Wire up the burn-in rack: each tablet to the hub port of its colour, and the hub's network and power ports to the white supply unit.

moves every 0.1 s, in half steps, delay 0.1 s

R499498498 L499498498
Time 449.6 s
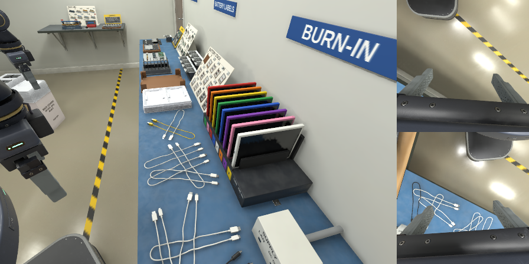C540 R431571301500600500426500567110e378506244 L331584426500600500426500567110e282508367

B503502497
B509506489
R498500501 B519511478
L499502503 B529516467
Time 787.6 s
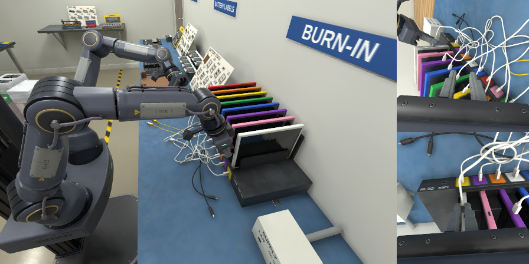C540 R527615359539592509477500597006e432548326 L492601417547562437463579550024e387555468

hold
R498498501
R498496501
hold
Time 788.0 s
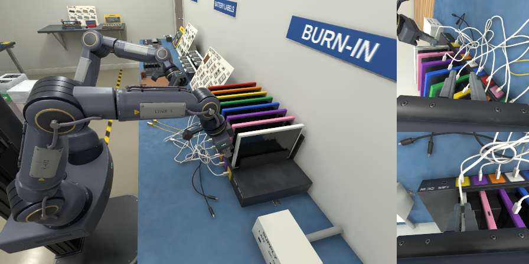C540 R527615359539592509477500597006e432548326 L492601417547562437463579550024e387555468

hold
hold
R503500501499498503500
R507500503498498508500
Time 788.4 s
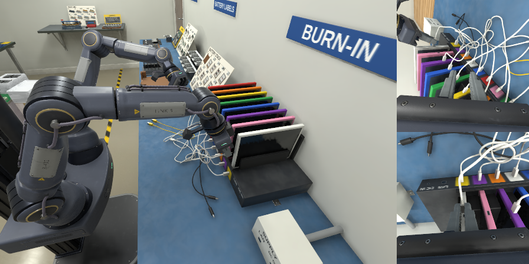C540 R528615359538592509477500597006e432548326 L492601417547562437463579550024e387555468

R507500503
hold
R500498500 L497498499
R502498499
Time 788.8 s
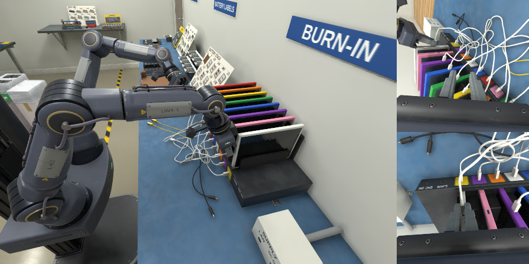C540 R529615360535593509476500597006e435550328 L492601417547562437463579550024e387555468

R502500499
R500500500
R501500502
R503500501
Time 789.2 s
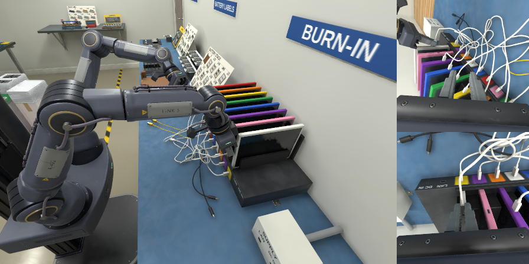C540 R529615360535593509476500597006e435550328 L492601417547562437463579550024e387555468

R504498500500500500500
R506498501
R508498502
R510498501
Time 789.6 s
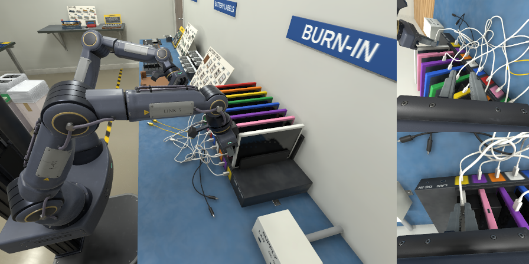C540 R530615360534594508476500597006e437551329 L492601417547562437463579550024e387555468

R511498502
R513498501
R513500501
R514500503
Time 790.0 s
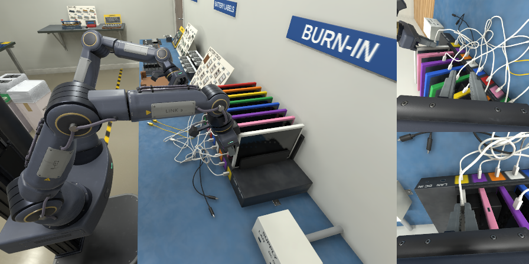C540 R531615360534594508476500597006e437552329 L492601417547562437463579550024e387555468

R511498502
R512498504
hold
hold
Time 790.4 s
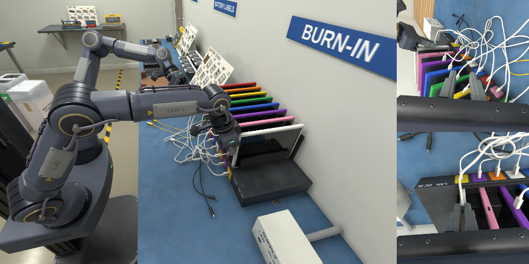C540 R531615360533594508476500597006e438553330 L491601417547562437463579550024e387555468

hold
R508498502
R502498499
R497500499
R494500499
R494500499
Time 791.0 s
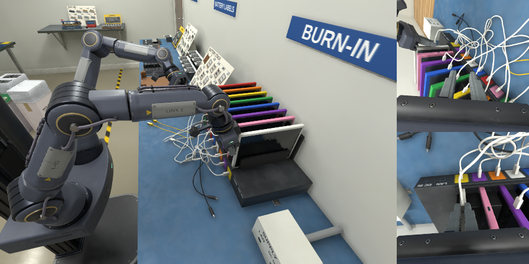C540 R531615360535593508476500597006e437552329 L492601418547562437463579550024e387555468

hold
hold
hold
R497500499498500501515
R497500499498500501510
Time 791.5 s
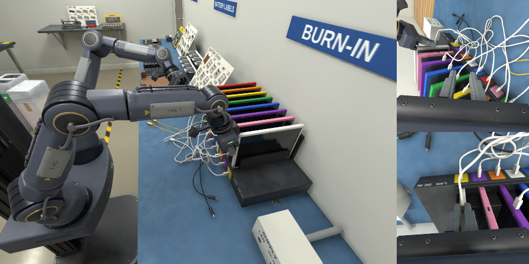C540 R531615360536593509476500597006e436551329 L492601417547562437463579550024e387555468

hold
hold
hold
R499498498
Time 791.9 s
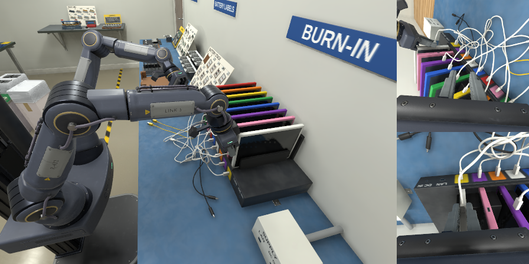C540 R531615360535593508476500597016e436551329 L492601417547562437463579550024e387555468

hold
R499496498 L497500499
R496492498 L496500500501496502500
R494488499 L494500502502492503500
R492484498 L491500501505488504500
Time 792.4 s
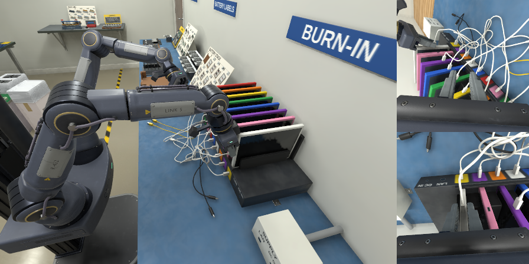C540 R530615360535593508476500597016e436551329 L491601418548563438461578549024e386554467

R492480495 L487502501506484506500
R492476495 L485502503506482506500
R491476497 L483504504507480507500
R489478498 L482504505508476512500
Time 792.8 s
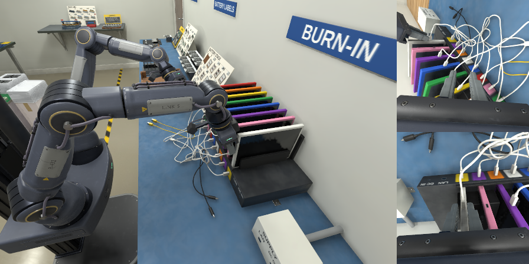C540 R529611360535593508476500597016e435550328 L489602418551566446454575548024e383551464

R489480498 L481504503509474513500
R489480498503500501500 L482506505509472513503
R486480497504500500500 L480508506508470512500
R482480495506500498500 L480508506506470513500
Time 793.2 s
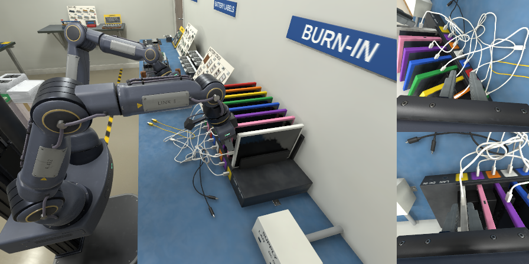C540 R527607359535593509476500597016e433549327 L486603419554574460439567541024e378546457

R480478494511500498500 L479508504505470516497
R477478494513502499500 L482510505505468516500
R477480494513502499500 L482510502505468516500
R475482495515500497500 L481508500503470515497
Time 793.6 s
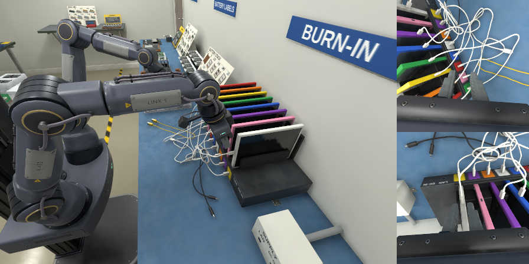C540 R523603358536592515477493597016e429545322 L482606421553581476424558528026e376543452

R474486493513500499500 L483508499503472515500
R474490493513502499500 L484510498501472513500
R475496495511502498500 L487512499500472514500
R476498496509502499500 L487512499499472513500
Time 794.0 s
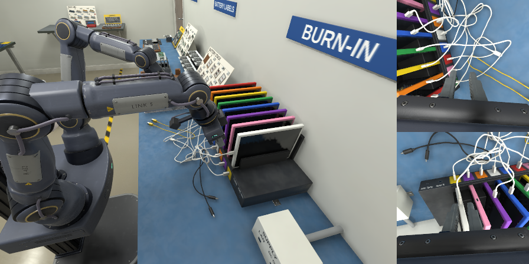C540 R518600357538589524478483596016e423542316 L479608421548587488414549511023e377541449

R476498499509500499500 L488514496497470514500
R475500497509500499500 L487516494497470514500
R475500497511502498500 L487518494495468515500
R474500500511502498500 L485520495494468516500
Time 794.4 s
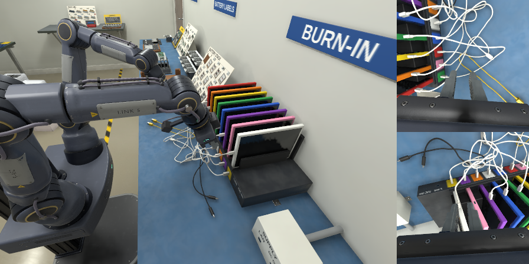C540 R513600356539587531478476595016e416540310 L476611420539592497409538488023e381541447

R471500502511500498500 L486522497493468514500
R469500503509500499504 L487522494493468514500e523506499
R470500505509502499500 L487524494491468513500
R469502508511502498500 L488526496491468513500
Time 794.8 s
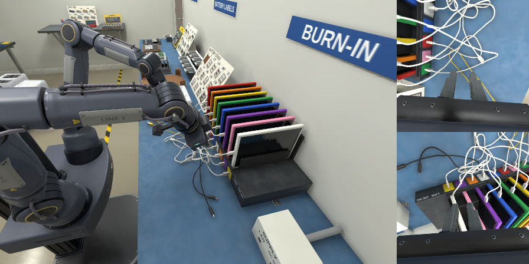C540 R508600357540584536479470593016e412539307 L474616419530595500410528467023e385542446

R469502508511500498500 L487526494490468511500
R471500507509500499500 L488522493489470509500
R469502508508502497500 L491522494491472508500
R468504509508502497500 L492522495493474507500
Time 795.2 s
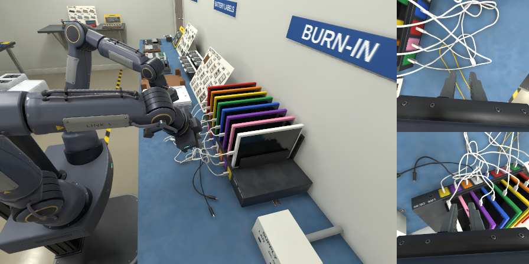C540 R501601359542580542479463591020e405538301 L471622418521598499420517442023e389543445

R471504507509500499500 L492520495493478507500
R474502507509500499500 L493518497492480505500
R474502507508500497500 L496520498493482504500
R472502508508500497500 L496520498495484503500
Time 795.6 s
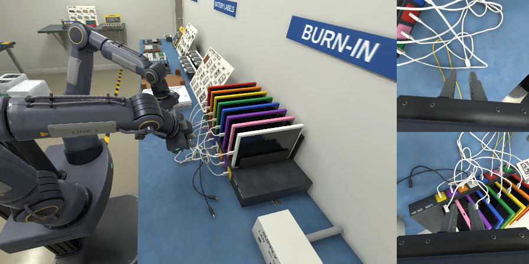C540 R495602360544577547479458588020e401538298 L470627417517599496431509429023e391544445

R474500507508502497500 L496518498496486505500
R475500506506502498500 L496520498496486505500
R478500507506500498500 L496520498497486502500
R482502505506500498500 L496520498497486502500
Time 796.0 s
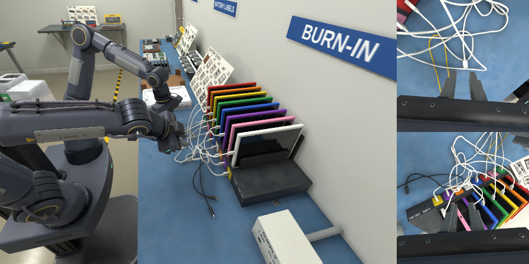C540 R491602362545574550479454586020e398539296 L470631416514599495438505422023e393544444

R483502504 L498518497497488502500
R484500505504500500500 L500516496497488502500
R485500507 L499512498497490502500
R487498506 L497510499498492501500
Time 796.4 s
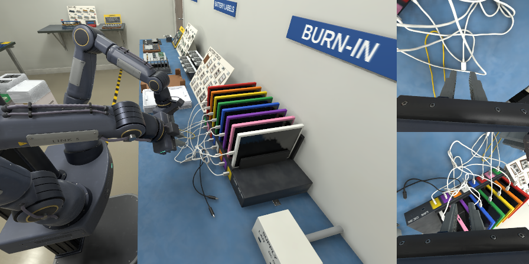C540 R487603363546572553479451585020e396539294 L470635416513599494446502416023e395545444

R491498504502500499500 L497508499497494499500
L497506499
hold
hold
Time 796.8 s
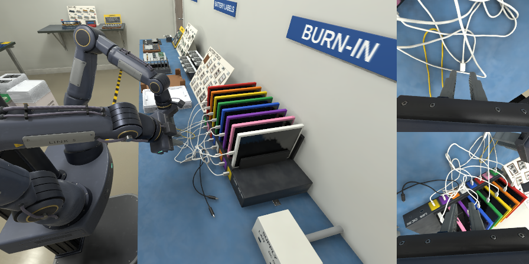C540 R486603364546571554479450584020e394539293 L470637416513599493449500414023e396545444

hold
L499506498498498501503
L499514498498496501497
L502524499498494501500e512502490
L502530499496494500500e514502484
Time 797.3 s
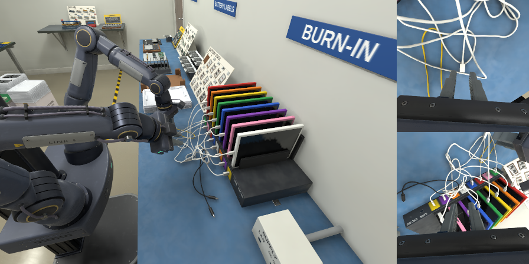C540 R486603364546571554479450584020e395539293 L470639415512599492451499413023e397546444

L501532497496496500497
L499530498497496499500e515502483
L500524500
L499518498e509500485
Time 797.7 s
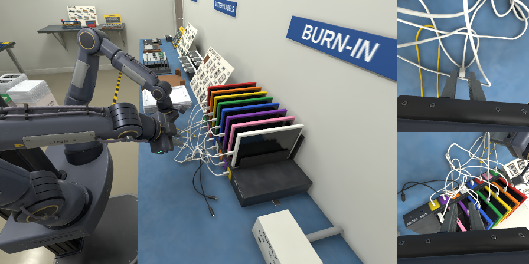C540 R486603364546571554479450584020e395539293 L470646415512599490454497411020e400546440

L499514498
L499510498500500500497e507500488
L498506501
L496502500e500498488
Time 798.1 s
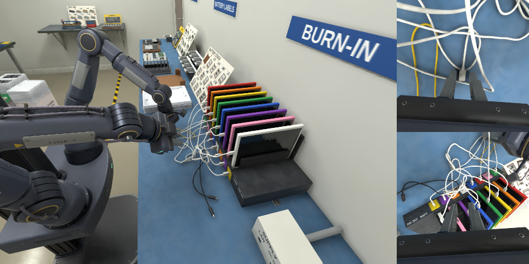C540 R486603364546571554479450584020e394539293 L471649415512599490454497411023e402546438

L492500503
L491498504e495494492
L491498504
L489500505
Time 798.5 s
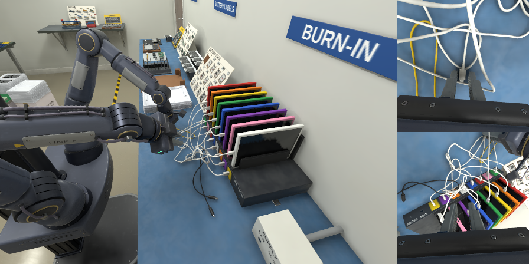C540 R486603364546571554479450584020e394539293 L469650415512599490454497411020e401546436

L489502505
L492500505
L493500504
hold
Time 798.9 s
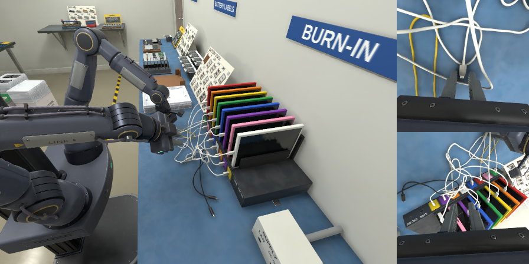C540 R486603364546571554479450584020e395539293 L468650416512599490454497411020e400545436

L496498500
L497498499500500500497
hold
L498498501
L498498501
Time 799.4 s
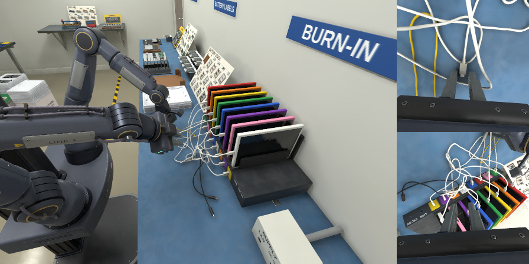C540 R486603364546571554479450584020e395539293 L467650416512599490454497411020e399545436

L498498501500500500497
hold
L497500499500500500497
hold
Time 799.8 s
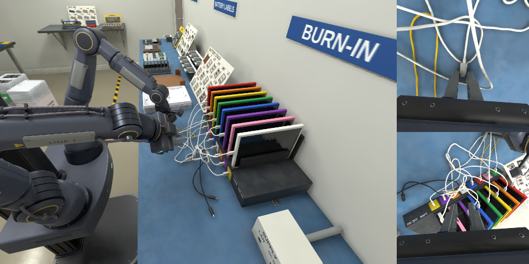C540 R486603364546571554479450584020e395539293 L467650417512599490454497411014e399545437

L497498499500500500497
hold
hold
L500500500
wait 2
L498494501500502500496
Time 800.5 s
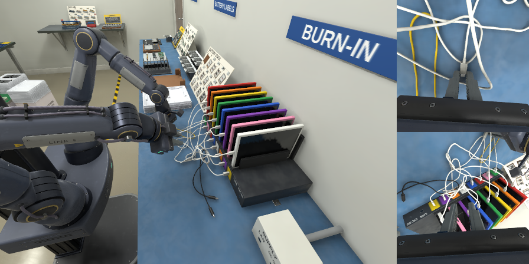C540 R486603364546571554479450584020e395539293 L467650417512599490454497411012e399545436

L500490500500504500500
L502482499500506500500
L502476499501506502500
L501472497502508503500
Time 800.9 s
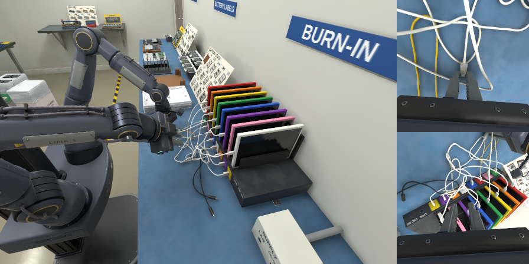C540 R486603364546571554479450584020e395539293 L468648416511599490452497412012e399545437

L502472496502510503500
L504472495502512503500
L504474495501512502500
L504474495503514501500
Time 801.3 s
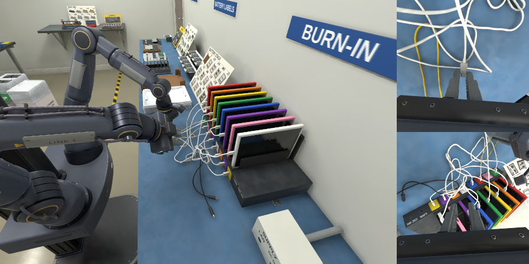C540 R486603364546571554479450584020e395539293 L468642416508599491446497416011e398544437

L507472496506516501500
L507470496507518500500
L506472494508520497500
L507470493508522497500
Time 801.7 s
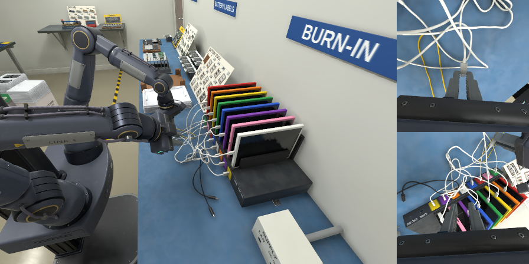C540 R486603364546571554479450584020e395539293 L470637415507600493436499423011e398544436

L509470492508524497500
L508474495507524496500
L508476495508524495500
L507478493508524495500
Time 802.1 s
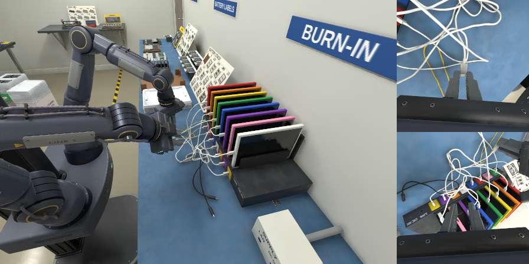C540 R486603364546571554479450584020e395539293 L472631413508600498424505435011e397543435

L509480492507526493500
L509482492506524494500
L509482492507526493500
L507482493506528491500
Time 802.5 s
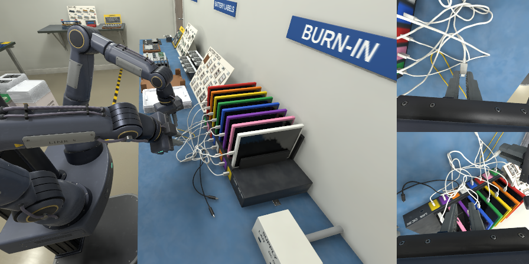C540 R486603364546571554479450584020e395539293 L474627412513599501414512451011e396543434

L507480493505528490500
L508480490505530490500
L507482488506530487500
L507482488506532487500
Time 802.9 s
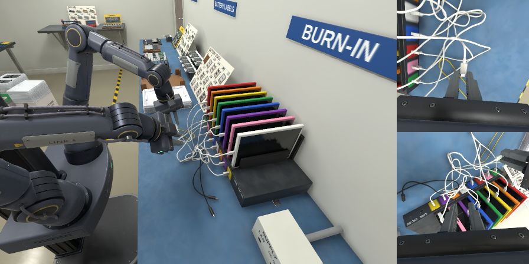C540 R486603364546571554479450584020e395539293 L477622410521598502406521474011e394542434

L507482488503534486500
L507484488503534486500
L507484488502534484500
L507484488500532486500
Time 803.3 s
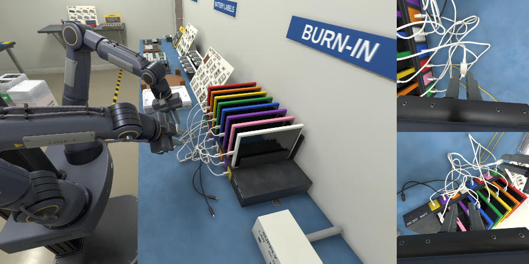C540 R486603364546571554479450584020e395539293 L478619407530595500405530495011e391541436

L509484487499532484500
L509486487499532484500
L509486487497532485500
R497498502 L509488487496532486500
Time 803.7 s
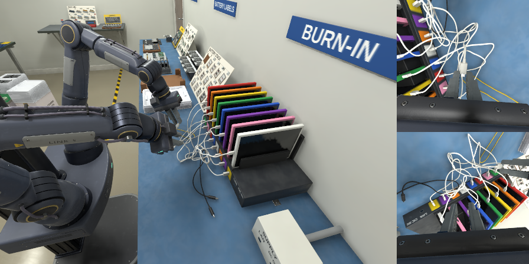C540 R486603364546571554479450584020e395539293 L481616404541591490412542521011e387541440

R498500504 L509490487495532484500
R497500507 L507492488495530484500
R498500508 L507492488494528487500
R498502511 L509494487492528488500
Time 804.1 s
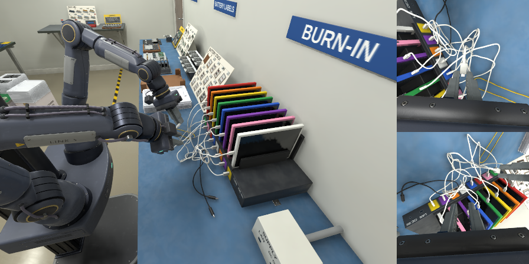C540 R486603365546571554479450584020e395539294 L483614402547585477424552538011e386542444

R500504514 L509494485491530487500
R498504516 L510494482490530488500
R497502518 L510494479489532486500
R496504519 L512494478488532484500e523528540
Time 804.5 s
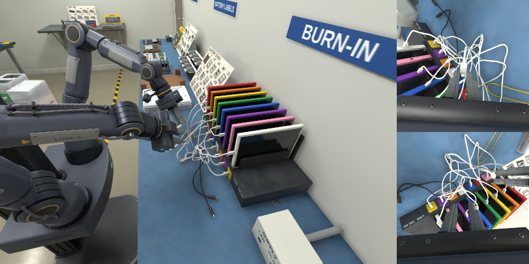C540 R486604367546571554479450584020e396539295 L485613399547580463437560549011e388544448

R497504521 L510494479487532487500
R495504522 L510494479485534488500
R496502524 L512494478484532489500
R495504522 L510496479484530489500
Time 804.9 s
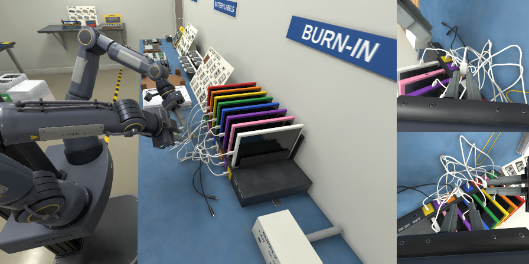C540 R486605372546571554479450584020e398538297 L488612394543571444456571556011e393550457

R496504519 L509494480485530491500
R496506519 L509494480485528491500
R497504518 L509496480486526493500
R496504517 L507498481487524494500
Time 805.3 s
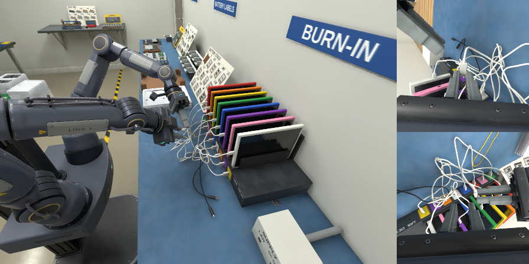C540 R485607377546571554479450584020e401538299 L491611389533559427476580554011e403561465

R498502516 L506498484488520496500
R497502514 L504498488488516496500
R498502511 L502498489491514497500
R497500507 L502498492494510499500
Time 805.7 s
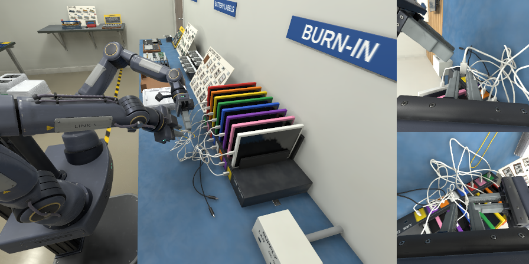C540 R485607380546571554479450584020e402538301 L492611386523552418486586549011e409569468

R498498504 L500498493497506499500
hold
hold
hold
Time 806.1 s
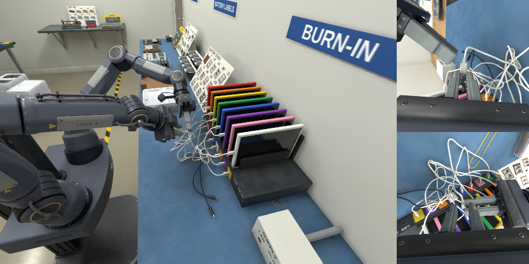C540 R485607381546571554479450584020e402538301 L493611385520550416488587548011e410570468

R500502500500502500500
R502504503
R503508508
R505510508503500501500
R508512509
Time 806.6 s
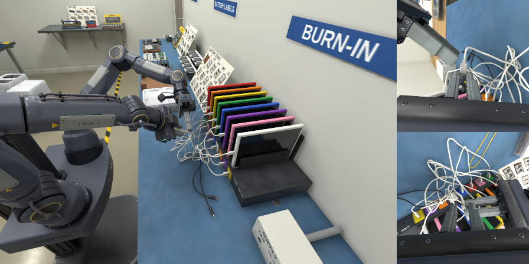C540 R486609382546571553480450584020e403538303 L493611385520550416488587548011e410570468

R508512509
R506510510
R505510508
R503506505
